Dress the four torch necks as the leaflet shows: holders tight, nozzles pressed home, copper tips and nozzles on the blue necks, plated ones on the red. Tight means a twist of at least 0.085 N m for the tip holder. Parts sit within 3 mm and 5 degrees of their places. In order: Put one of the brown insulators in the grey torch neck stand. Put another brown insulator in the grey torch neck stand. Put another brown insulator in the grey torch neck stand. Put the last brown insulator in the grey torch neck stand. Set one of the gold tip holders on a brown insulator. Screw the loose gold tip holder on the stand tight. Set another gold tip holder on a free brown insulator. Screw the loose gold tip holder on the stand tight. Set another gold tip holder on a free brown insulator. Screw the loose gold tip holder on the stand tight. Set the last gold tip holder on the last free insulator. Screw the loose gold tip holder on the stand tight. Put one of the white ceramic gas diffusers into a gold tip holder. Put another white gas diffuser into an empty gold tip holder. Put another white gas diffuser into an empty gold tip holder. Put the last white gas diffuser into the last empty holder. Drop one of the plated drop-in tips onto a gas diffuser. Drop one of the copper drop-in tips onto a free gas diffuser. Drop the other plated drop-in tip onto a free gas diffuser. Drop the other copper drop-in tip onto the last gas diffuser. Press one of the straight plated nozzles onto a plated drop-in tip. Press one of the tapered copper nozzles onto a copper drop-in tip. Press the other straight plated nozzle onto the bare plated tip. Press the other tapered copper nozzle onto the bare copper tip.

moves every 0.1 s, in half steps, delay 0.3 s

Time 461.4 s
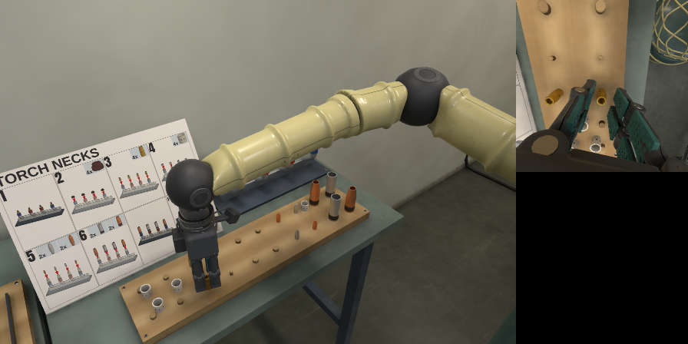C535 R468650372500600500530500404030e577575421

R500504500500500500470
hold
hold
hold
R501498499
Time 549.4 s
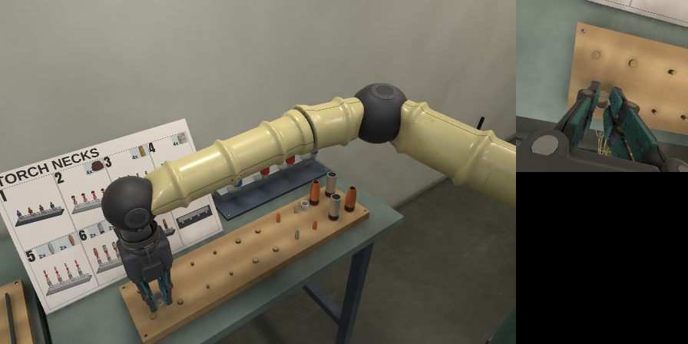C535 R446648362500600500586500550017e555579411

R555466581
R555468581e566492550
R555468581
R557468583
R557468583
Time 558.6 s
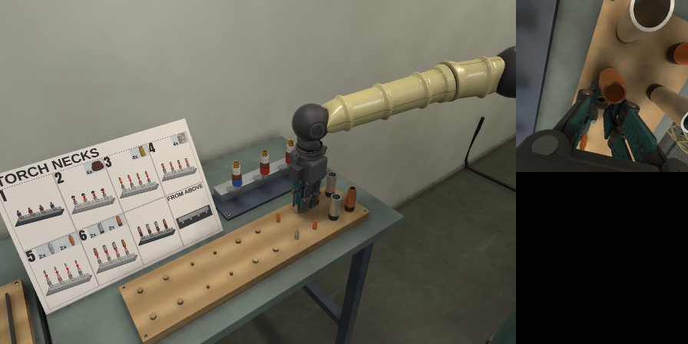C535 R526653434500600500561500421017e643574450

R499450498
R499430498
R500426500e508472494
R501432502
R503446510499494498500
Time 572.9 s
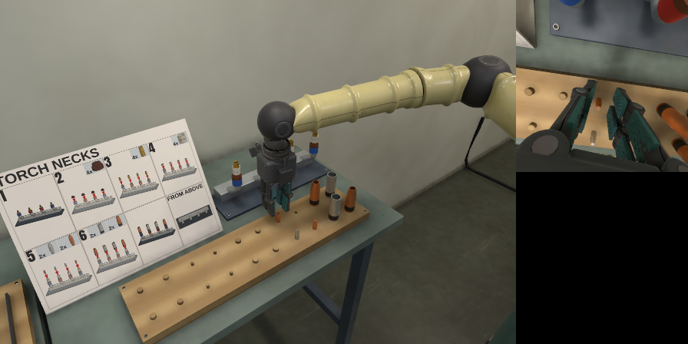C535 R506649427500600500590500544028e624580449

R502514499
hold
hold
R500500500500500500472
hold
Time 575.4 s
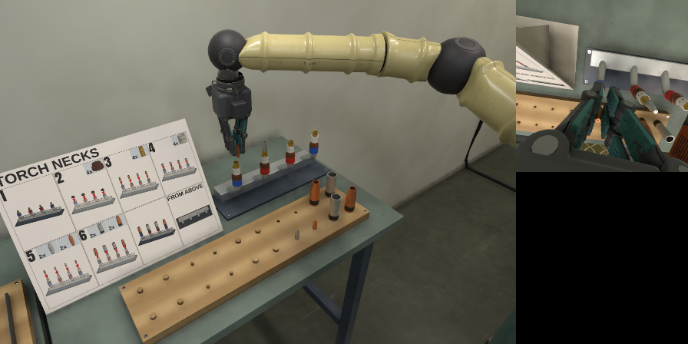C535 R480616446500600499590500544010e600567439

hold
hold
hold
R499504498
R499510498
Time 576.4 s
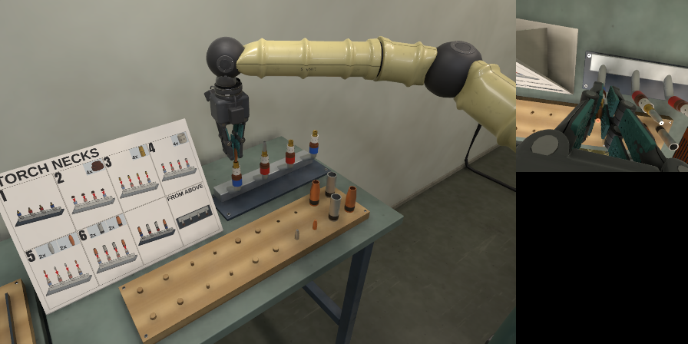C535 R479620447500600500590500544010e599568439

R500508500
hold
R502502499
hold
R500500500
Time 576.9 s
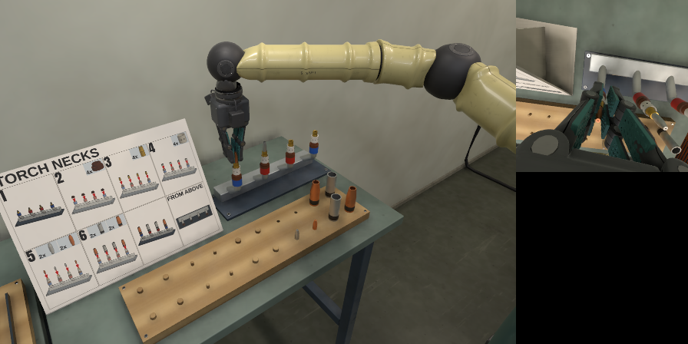C535 R480623447500600500590500544010e600570440

hold
hold
R499500498500500500518
hold
hold
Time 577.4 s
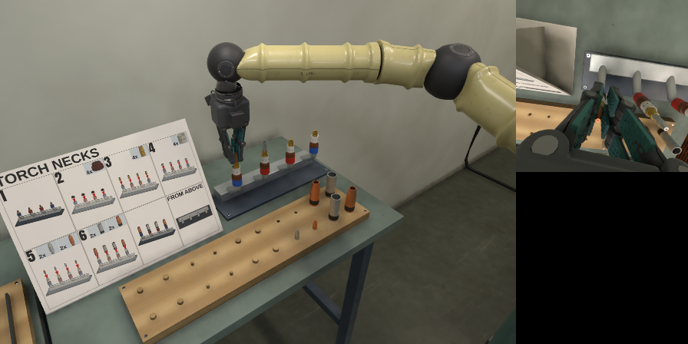C535 R480623447500600500590500544010e600570440

hold
R500498500
R500486500
R503472497
R508452491
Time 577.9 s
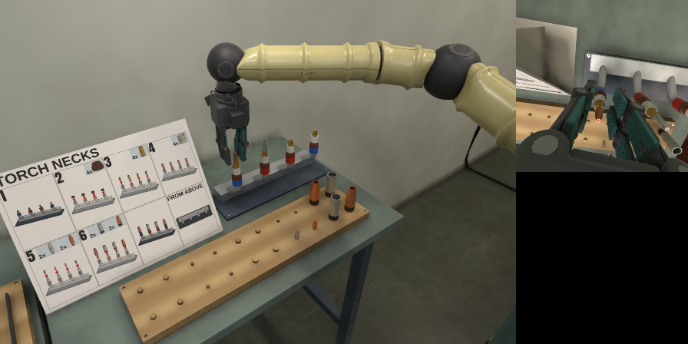C535 R479623447500600500590500544028e599570440

R519440482
R536454465e532478508
R552482450e547492516
R562516440
R565538437
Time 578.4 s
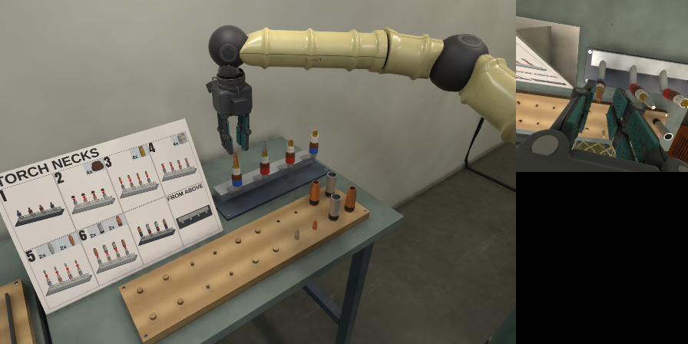C535 R482612444499600500590500544028e601565439

R565556437
R562564440
R559570442
R557572443
R552576447
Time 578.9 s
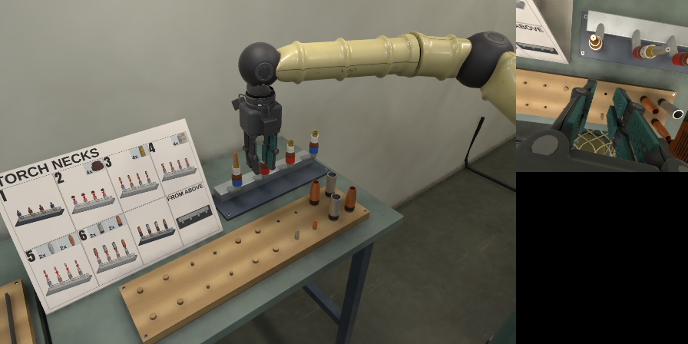C535 R499620428499600501590500544028e617565444

R548574451
R538568461e522534511
R529554472e515532509
R516540482
R508524491
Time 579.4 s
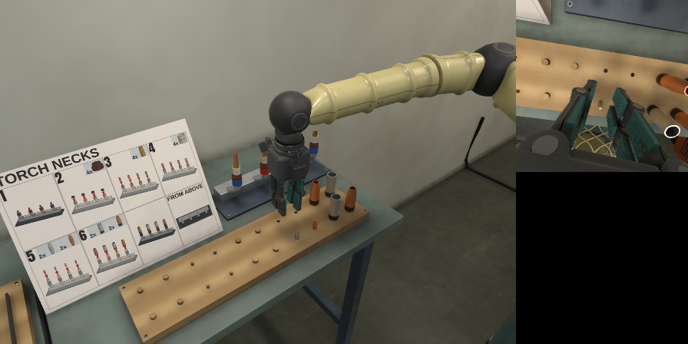C535 R513639415499600501590500544028e628572448

R502512496
hold
hold
hold
R500510500
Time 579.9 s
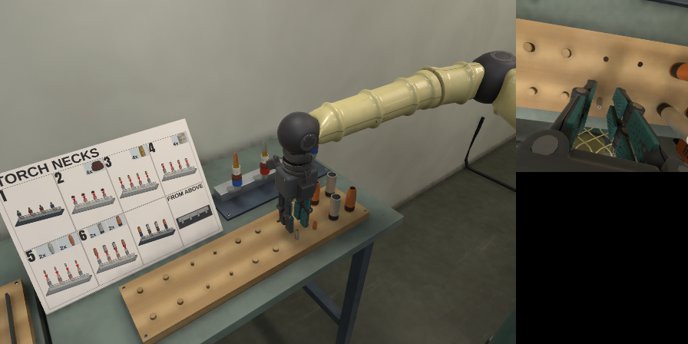C535 R516647411500600500590500544028e630577450

R503520500
R503530500
R500530500
R499524498
R500518500
R500510500
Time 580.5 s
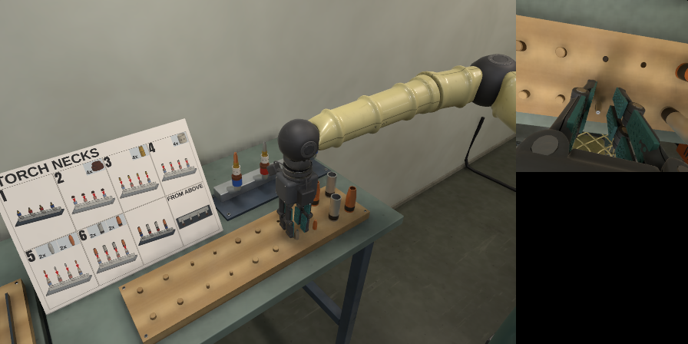C535 R517652411500600500590500544028e630579450

R500504500
hold
R499500498500500500472
hold
R500500500
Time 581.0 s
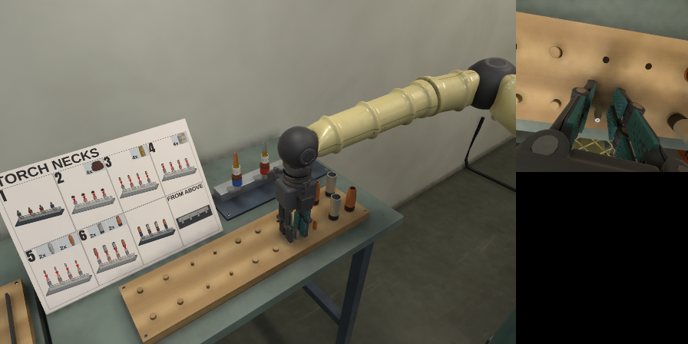C535 R517655412500600500590500544028e629581450

hold
R500494500
R500482500
R500468500
R501458502
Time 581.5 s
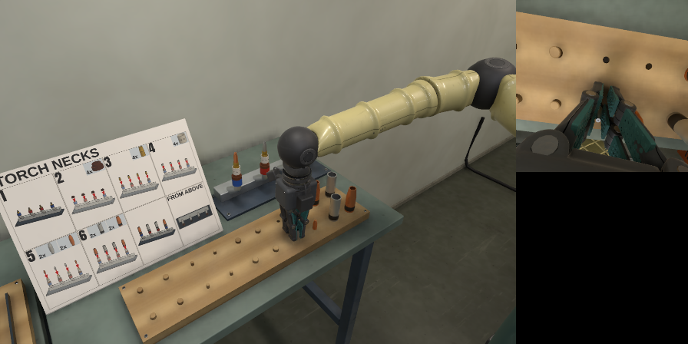C535 R517655411500600500590500544010e629581450

R500452516e509482498
R499448537e512484498
R500448557e517484499
R499444572
R499442581
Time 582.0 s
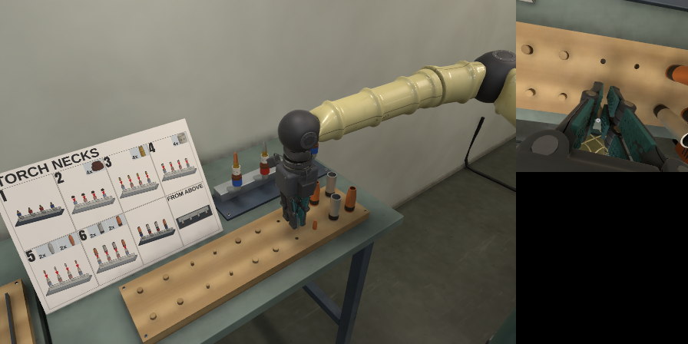C535 R517645414500600500590500545010e631577450

R500444585
R499448588
R499450588
R499452588
R498454589
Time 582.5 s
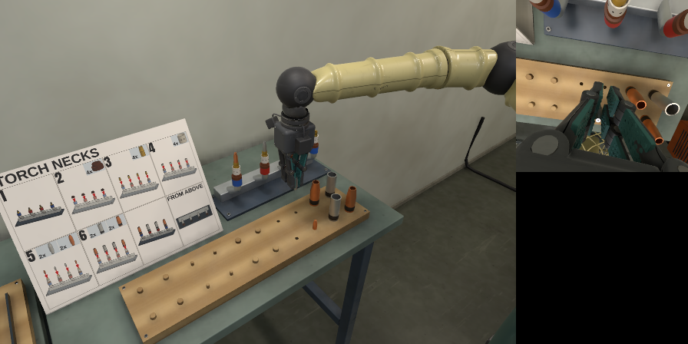C535 R517630435500600499590501544010e636572449

R499458591e493494498
R499464588e489498499
R500476582
R500490570
R499504547
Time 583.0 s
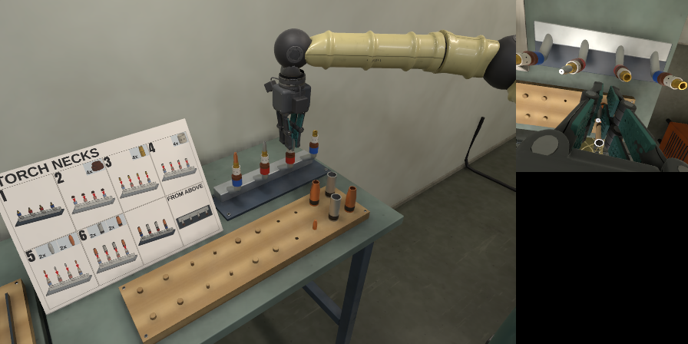C535 R516618459500600499590501544010e636568449

R498512523
R498512507
R498506501
hold
hold
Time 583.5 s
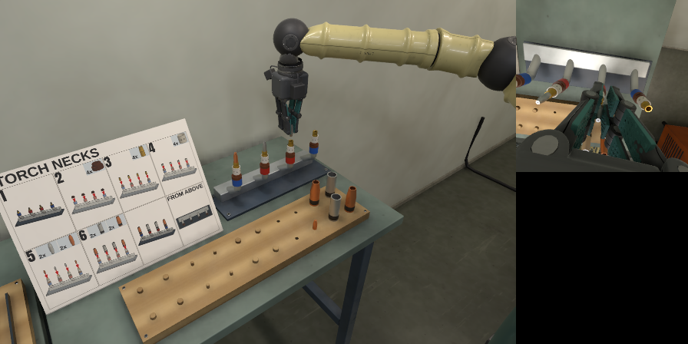C535 R516617473500600500590500544010e634569449

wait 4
R499498498
hold
hold
hold
R502504496
R503508495
R502510496
R500510500
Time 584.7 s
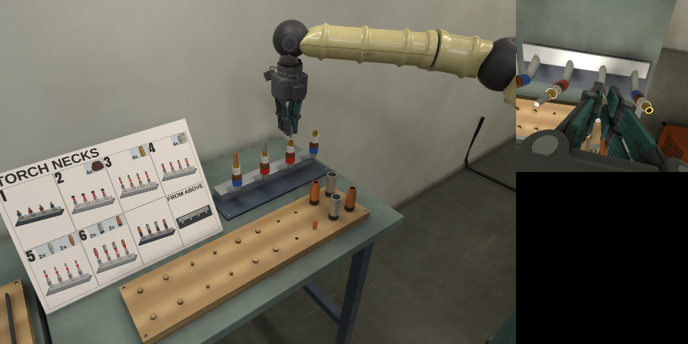C535 R516618473500600500590500544010e634569449

R500510500
R500510500
R500508500
R499508498
R499510498
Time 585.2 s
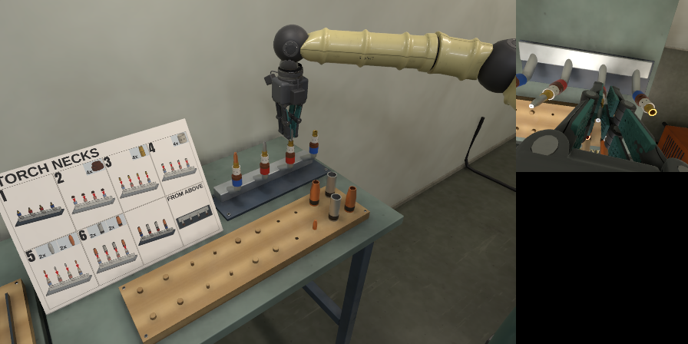C535 R517621472500600500590500544010e634571449

hold
hold
hold
hold
R500498497500498500518
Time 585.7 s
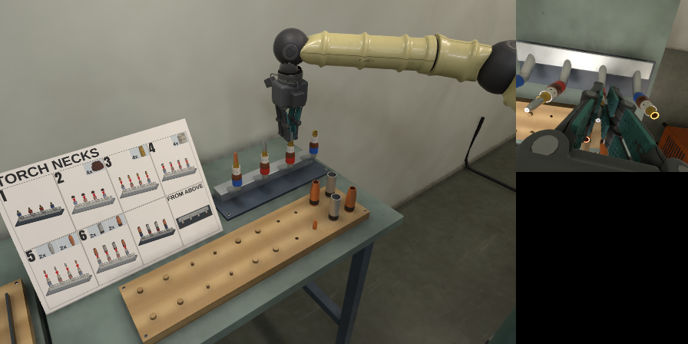C535 R517623473500600500590500544010e634571449

hold
hold
hold
R500494500
R500480500
R501460492
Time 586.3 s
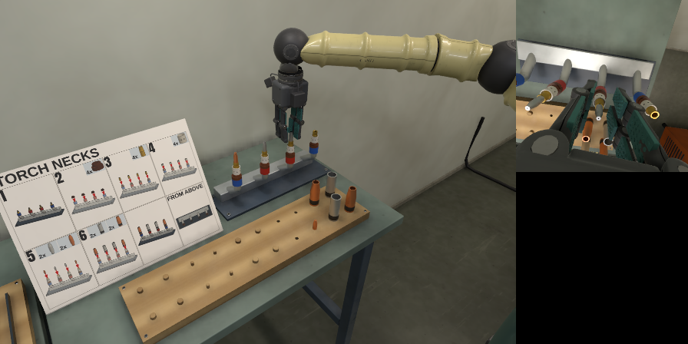C535 R517622472500600500589500545028e635571449

R504440479
R507442458
R514464432
R520498414499498498500
R521526408e529510505
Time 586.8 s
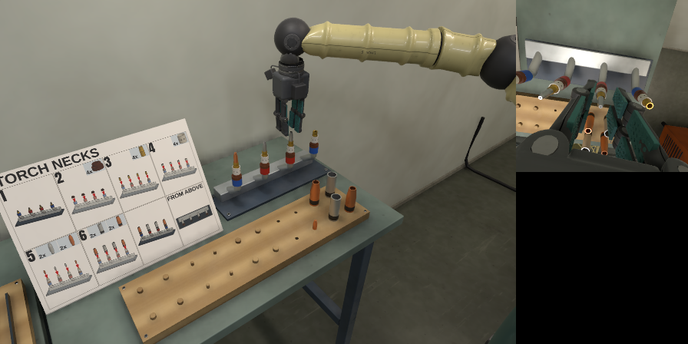C535 R517614470500600500589500545028e635567448

R520546407500498500500
R519558410
R519566412499498498500
R517572417
R517576422497498500500
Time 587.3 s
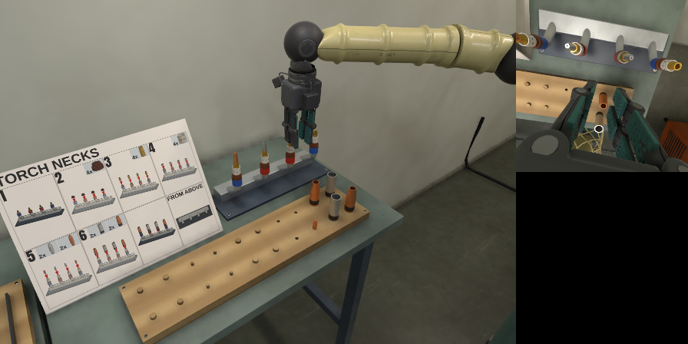C535 R522615449500600501589500546028e642566448

R516578428e502540509
R514574437497498500500
R509568454
R506552469
R503534485
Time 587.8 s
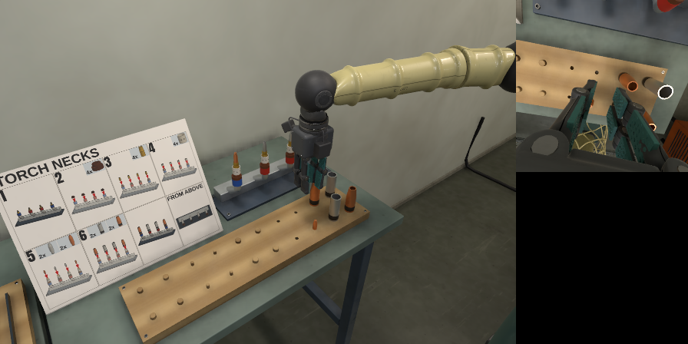C535 R527634427500600501588500548028e644572450

R501520494
hold
hold
hold
hold
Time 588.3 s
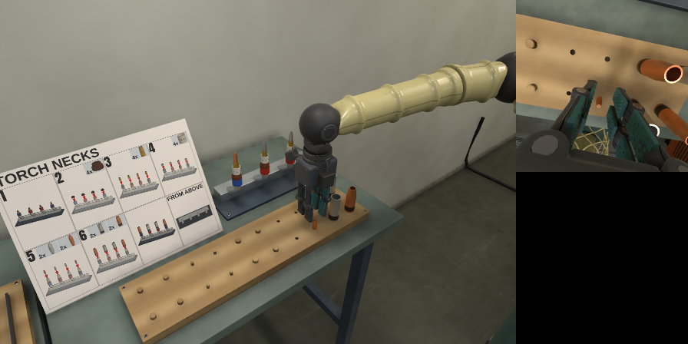C535 R528647420500600500588500548028e644578451

R502510499
R502520499
R500530500
R499532498
R499526498
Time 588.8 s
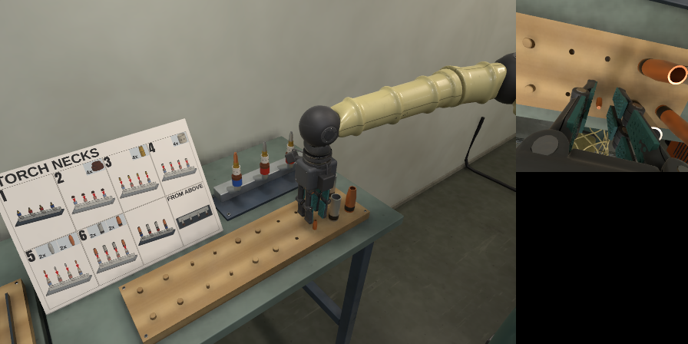C535 R528649419500600500588500548028e644578451

R500516500
R500508500
R500504500
hold
R500500500500500500472
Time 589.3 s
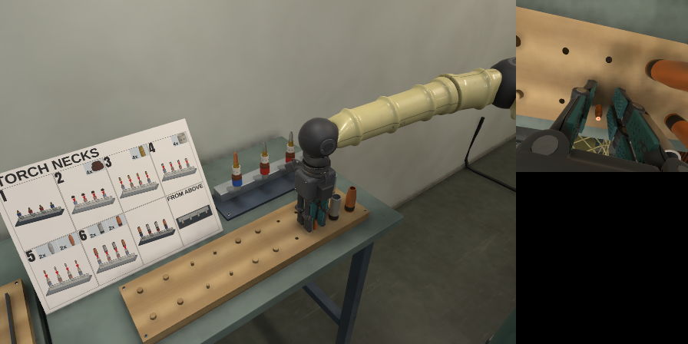C535 R528655420500600500588500548028e643582452

hold
hold
hold
hold
hold
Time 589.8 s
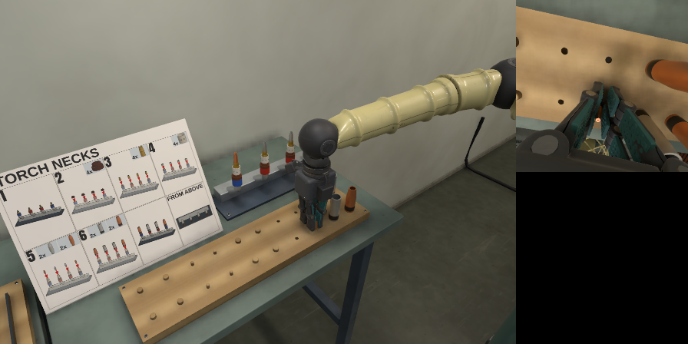C535 R528655420500600500588500548010e643582452

R499492498
R499482498
R500462500e503484497
R501438504e507474497
R502420519e513464494
R504416540e518464493
R505424560e522472495
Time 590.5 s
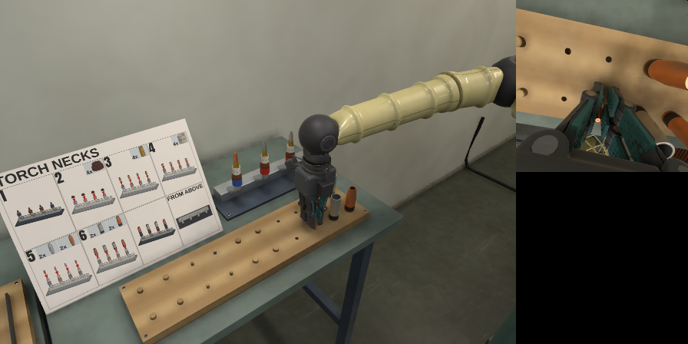C535 R528651420500600500588500548009e643580451

R506434575
R508442583
R509450588
R507458592
R507464595
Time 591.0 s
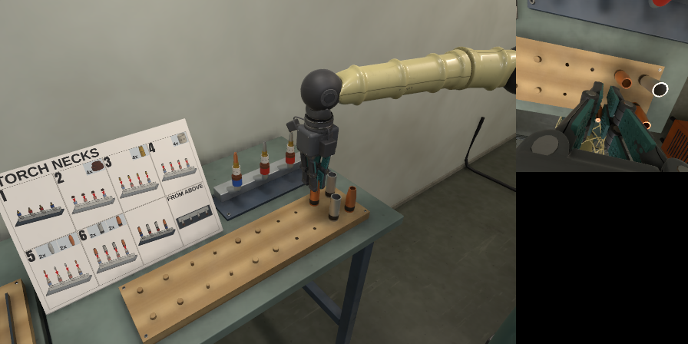C535 R530631432500600499588500548009e648572450

R508468596503500500500
R510472598e503502500
R510478598
R510484598
R506492587
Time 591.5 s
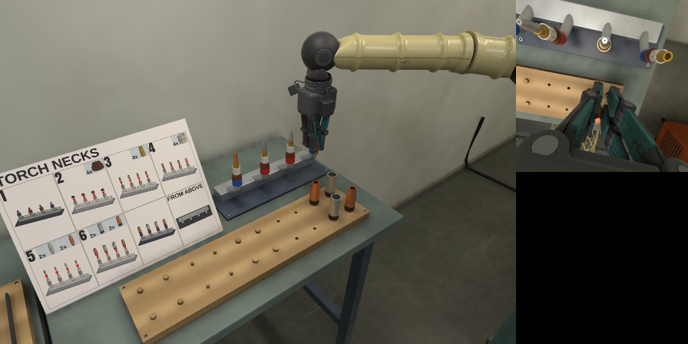C535 R532619457500600499588500548009e652569449

R505500570
R503506549
R501510527
R499510511
hold
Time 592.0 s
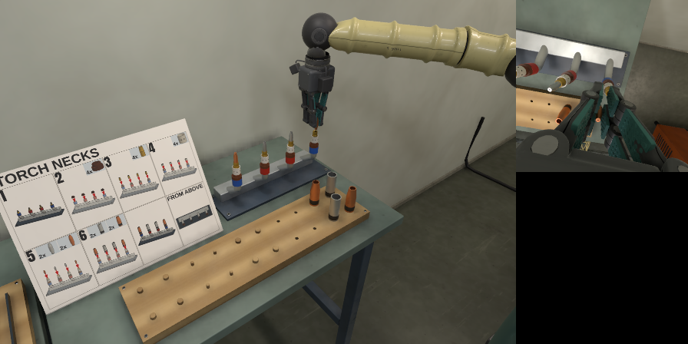C535 R535616481500600499588500548009e650570450

hold
hold
R500500500
hold
hold
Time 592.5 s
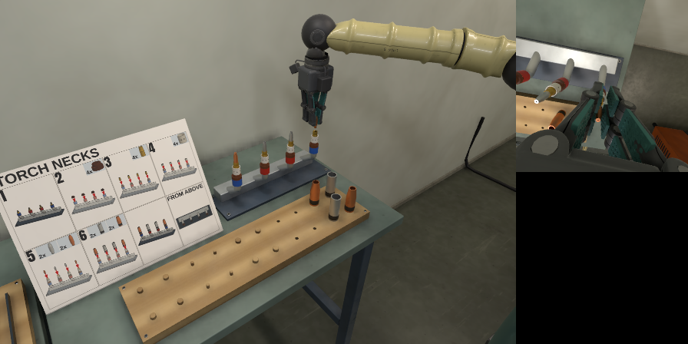C535 R535618485500600500588500548009e649570450

R500506497
R500512497
R499514498
R499510498
R499510498
R502508499
R500510500
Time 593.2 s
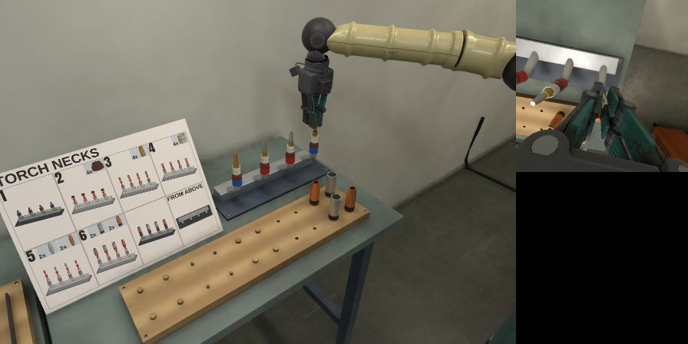C535 R535620485500600500588500548009e649571450

R499510498
R499504498
R499500498
hold
hold
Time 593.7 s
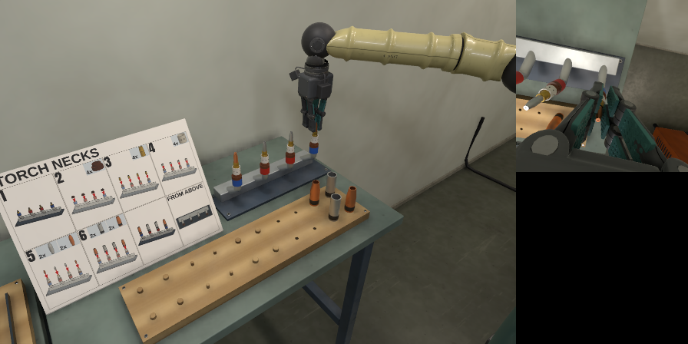C535 R535623485500600500588500548009e650573450

R499500498500500500518
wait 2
R500500500
R500494500
R500482500
R500464497500504500500
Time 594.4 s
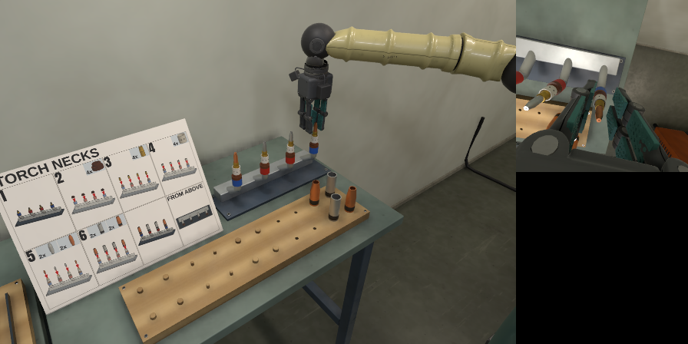C535 R535623485500600500588500548028e650573450

R502446490500512500500
R505444475500520500500
R510458456500526500500e519482495
R518488439500534500500
R522520426500544500500
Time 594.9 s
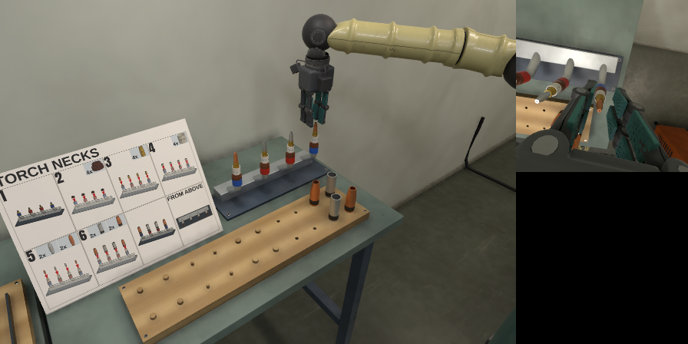C535 R535616485500600500590500545028e650569449

R524542419499550498514
R523554417497552500500
R521560424497550500500
R520566432497546500500
R516564443497540500500e521524504
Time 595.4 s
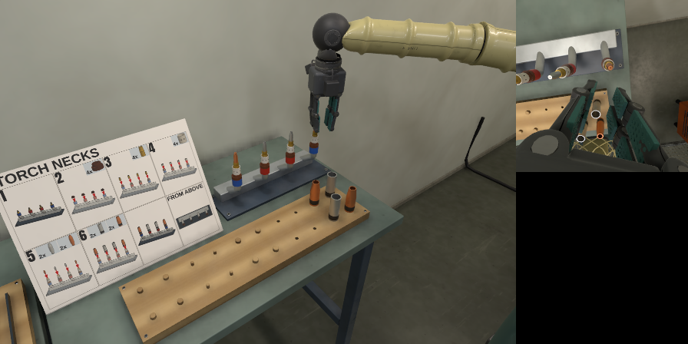C535 R540615468500600501599500511028e658566448

R512556457500530500500
R507542474500518500500
R503530485497510500500
R502516493498506501500
R500506497500502500500
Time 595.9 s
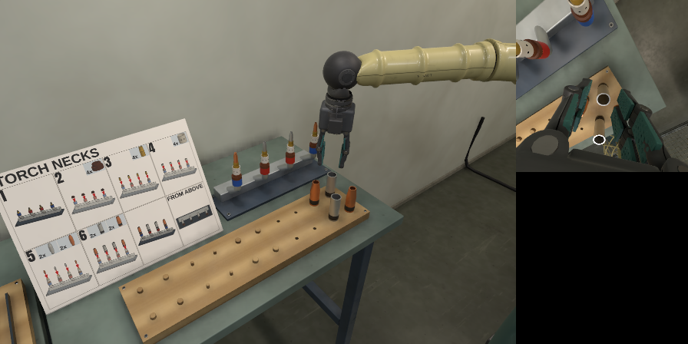C535 R544631451500600501596500472042e665571449

hold
hold
hold
R499516496
R499532493
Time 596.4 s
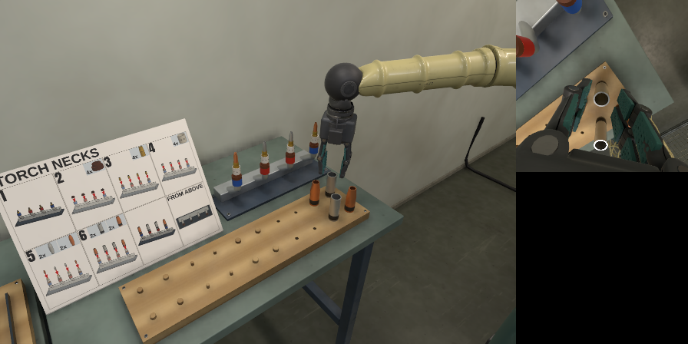C535 R545636449500600500594500467042e665572449

R501546494
R500548497
R500542500
R500526500
R499514498
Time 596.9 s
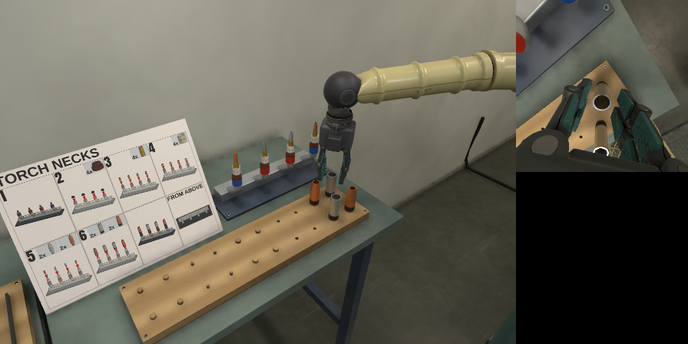C535 R545642448500600500595500467042e665574450

hold
hold
R500500500500500500468
hold
hold
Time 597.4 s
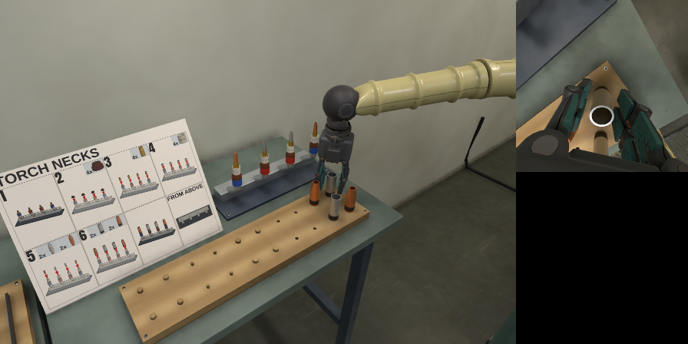C535 R545648448500600500594500467042e664577450

hold
R500498500
R500488500e503504500
R500472500
R496448501500494500500
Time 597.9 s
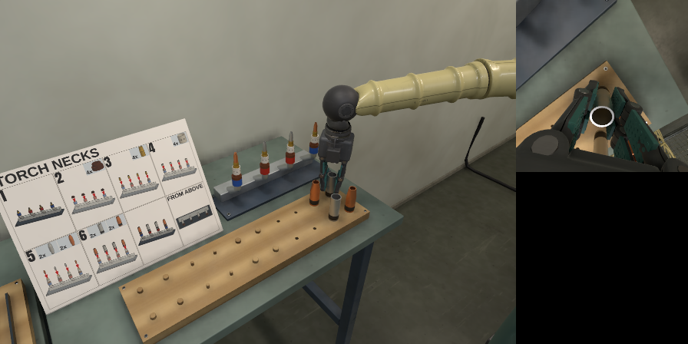C535 R545649448500600500594500467023e664577450

R491426505500486500500
R482412512500478500500
R472408520500472500500
R463410527502468499500
R454414532502466499500e452474498
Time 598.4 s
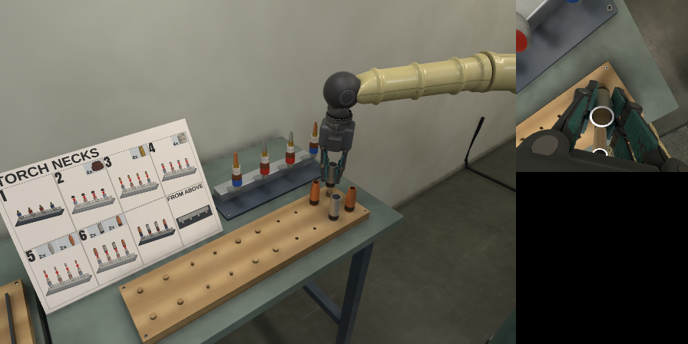C535 R544638449500600500596500472023e664573449

R448420537500466500500
R444430542500466500500
R441438545501468502500
R440452543503472500500
R448474537503480500500
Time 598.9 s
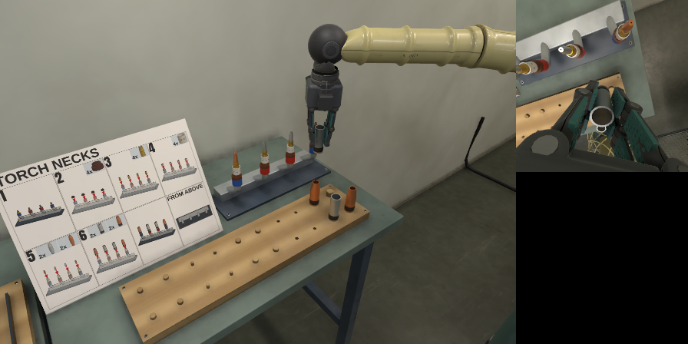C535 R534615457500600499600500501023e654565448

R458496531503486500500
R477512519501492502500
R491516508500496500500
R498512501
hold
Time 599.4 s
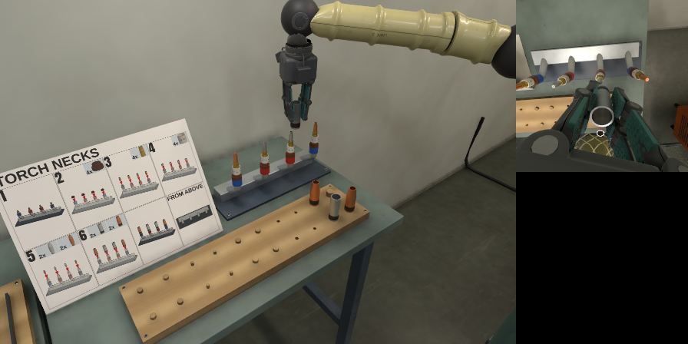C535 R520604468500600500597500524023e637562447

hold
hold
R499508498502500499500
R496518498
R494530499502500493500
